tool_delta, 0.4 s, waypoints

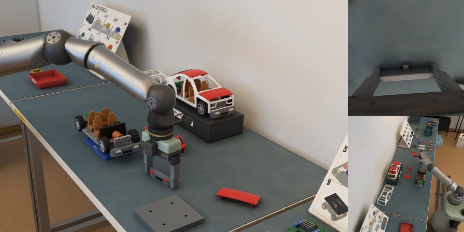R -33 656 1118, 0 100 0, 66 0 -75, 97. Base. Camera 671, 0 39 92, 100 0 0

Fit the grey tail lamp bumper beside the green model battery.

R500500488500499500490 B500501500
